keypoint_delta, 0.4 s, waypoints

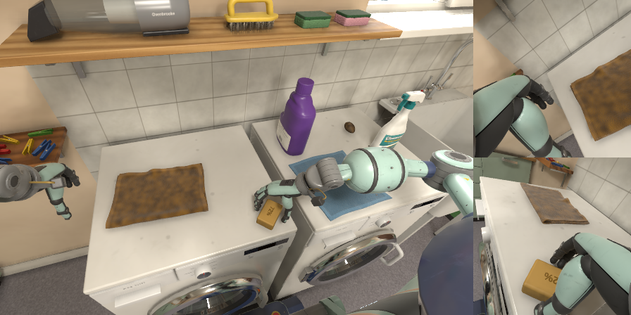R 133 618 382, -12 97 -21, -88 0 48, 71, tips 15 5 125, 21 91 126, 4 92 125, -13 92 121. L -382 479 325, 0 100 1, 30 1 -95, 80, tips 15 1 125, 21 -95 126, 4 -95 125, -12 -95 122. Camera 652, 3 71 71, 100 -4 0

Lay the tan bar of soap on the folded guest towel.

R499512499505500499496499502t500499500i500499500m500499500r500498500 L500500500501500496498500504t500501500i500501500m500500500r500500500
